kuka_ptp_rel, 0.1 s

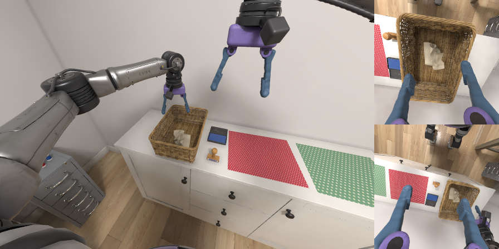R joints 116 7 -80 76 -68 108 -106, 445 3 1235, 0 0 -100, 0 100 0, 100. L joints 92 33 -85 72 -90 97 -116, 595 240 1036, 0 0 -100, -42 91 0, 100. Torso joints 255. Camera 122 27 1357, 75 25 -62, 31 -95 0

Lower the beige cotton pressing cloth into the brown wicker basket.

END
